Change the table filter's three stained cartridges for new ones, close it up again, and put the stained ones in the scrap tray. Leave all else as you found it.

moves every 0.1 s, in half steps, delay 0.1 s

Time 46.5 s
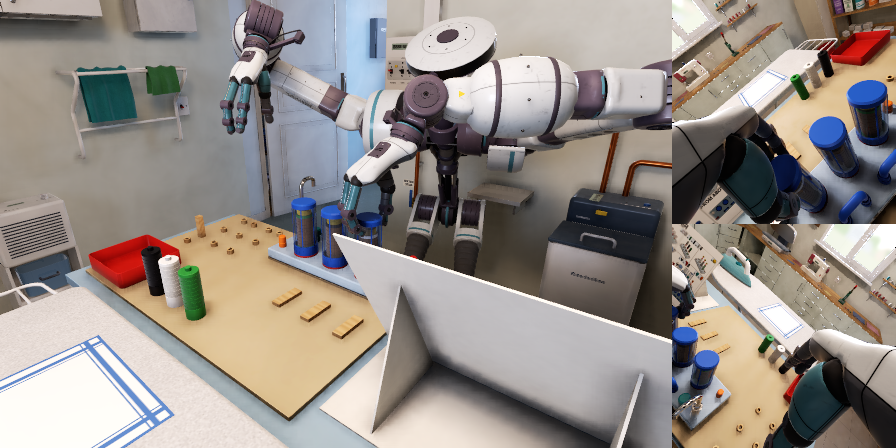C523 R451540507500600500462500408119t521487652i530630654m506630655e435512640 L516581443500600501580500561047t521477653i530408655m506412654e653523447

L499500497498442499500e451464508
L498500499498442499500e445466507
L498500499498440499500e440468507
L499500497499440497500e437470510
L499500497499442497500e434474511
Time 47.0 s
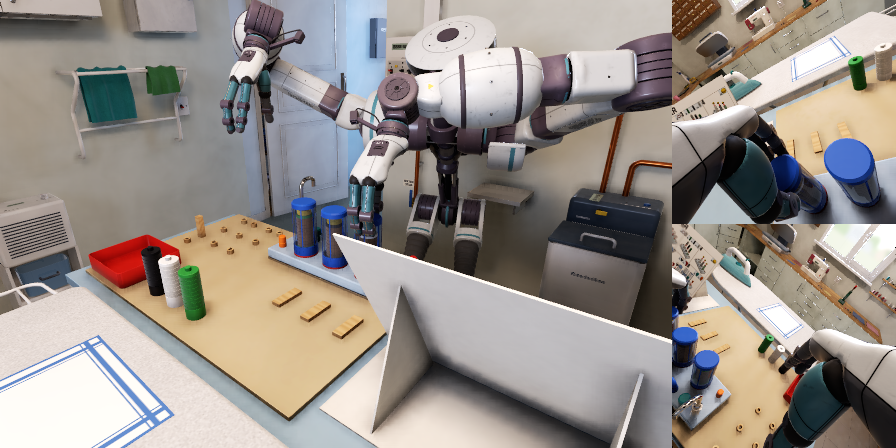C523 R451540507500600500462500408119t521487652i530630654m506630655e435512641 L516581443499600500535500594047t521478653i530409655m505413654e640514449

L499502497499442497500e434478511
L497502497498442499500e434482511
L496502498499442497500e434488511
L498500499499442497500e436490512
L499500497499444497500e441494510
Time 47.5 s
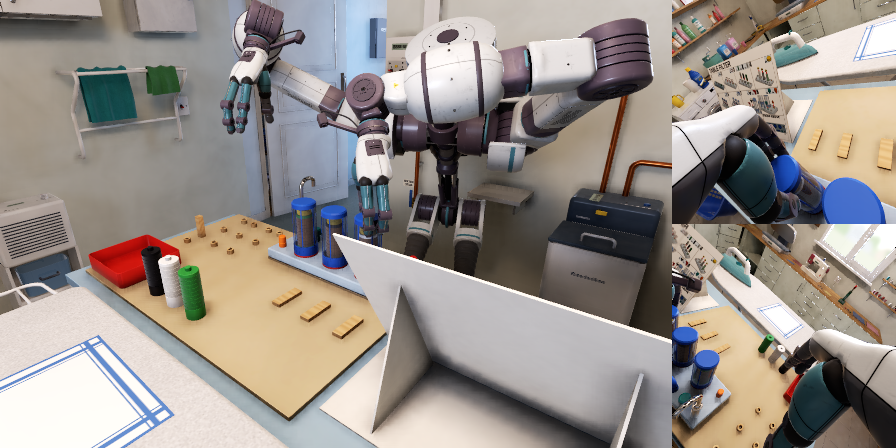C523 R451540507500600500462500408119t521487652i530630654m506630655e435512640 L516581443499600500481500598047t520478653i530410654m505413654e624510451

L498500499501450498500e449496509
L498498499501458498500
L498496499501468498500
L496496498501478498500
L498496499500488500500
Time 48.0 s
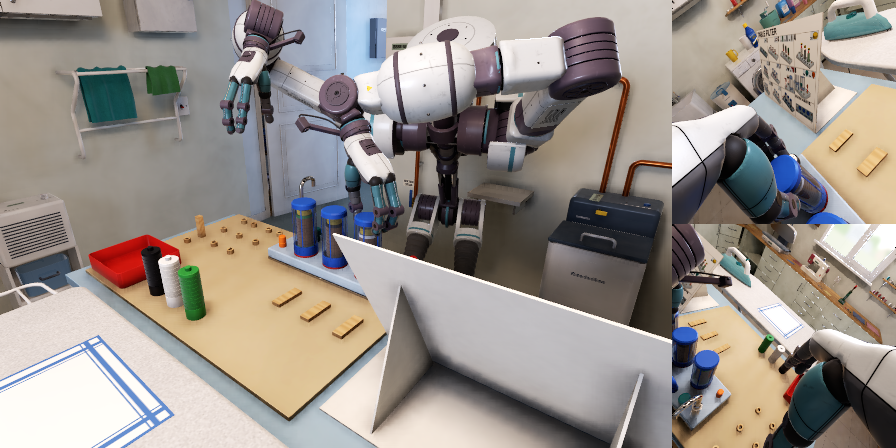C523 R451540507500600500462500408119t521487652i530630654m506630655e435512641 L516581443500600500441500581047t520478653i530410654m505413654e612509453

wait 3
L496494498
L497492497
L497490497500500500500t506468493i500519496
L499486497
L499484497
L497484497500500500500
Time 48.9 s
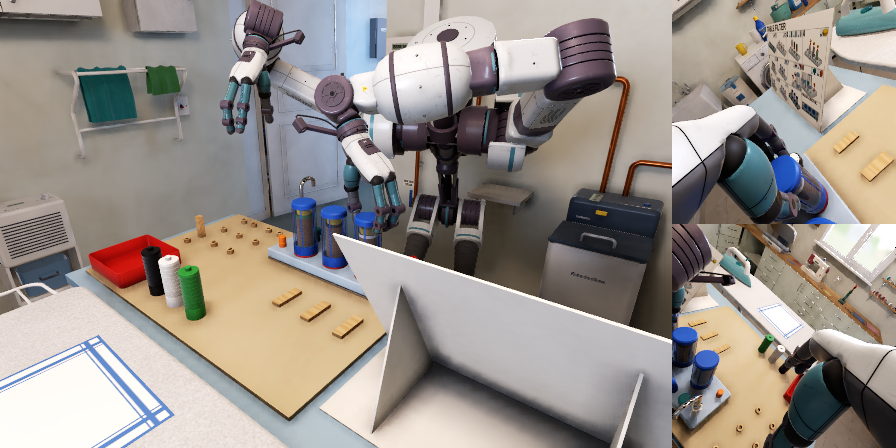C523 R451540507500600500462500408119t521487652i530630654m506630655e435512641 L516581443500600500437500578047t520478653i530410655m505412655e611509454

Lt504469493
L498484499
L498484499
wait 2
L498486499t505465491i499522494m501511496
L496488498t505463490m501512496
L496492498i499523494
L498494499
L498496499
L498498499t504472494i500517496m501509497
